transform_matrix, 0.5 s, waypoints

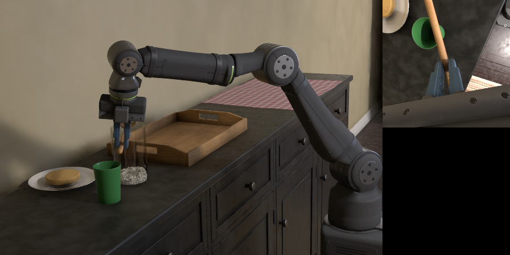R 493 484 181, 21 -12 -97, -86 -50 -12, 11. Camera -360 1666 604, 47 -85 -26, -88 -47 -4
matrix: 0.466 -0.860 0.210 0.493 -0.860 -0.496 -0.123 0.484 0.210 -0.123 -0.970 0.181; gripper: 0.011

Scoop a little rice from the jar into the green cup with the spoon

matrix: 0.458 -0.856 0.240 0.492 -0.847 -0.503 -0.174 0.483 0.270 -0.124 -0.955 0.175; gripper: 0.002
